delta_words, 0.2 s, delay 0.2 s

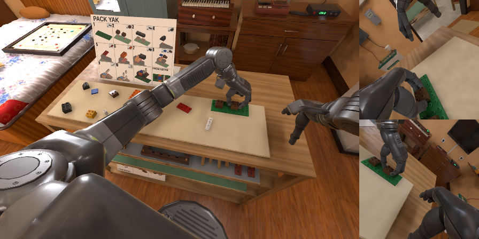R 342 422 275, 0 100 0, 24 0 97, 96, tips 15 -12 123, 21 106 124, 4 106 125, -13 107 122, -28 104 102. L 219 489 432, 1 100 0, -97 1 24, 26, tips 15 -26 124, 24 -67 125, 6 -67 125, -10 -43 56, -22 -42 51. Base. Head 28 50. Camera 533, -3 81 59, 100 4 0

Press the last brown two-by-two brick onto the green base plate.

R right 0t500500500 L down 7 near 1 tipaway 0 close 15t502473491i498514496m499513495r500500500l501500500 B500500500
